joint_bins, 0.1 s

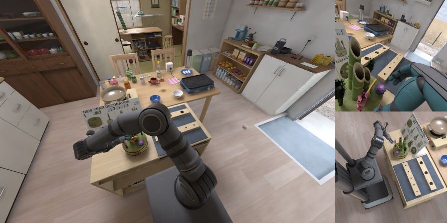R joints -18 42 50 97 115 -92 1, 398 262 269, 41 5 -91, 9 -100 -1, 58, tips 12 4 104, 18 75 105, 3 75 105. Torso joints 596. Base. Camera 14 131 848, 63 -25 -73, -36 -93 0

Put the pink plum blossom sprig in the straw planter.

129 124 130 128 131 125 126 247 128 128 128 128 128 128 128 128 128 128 128 128 128
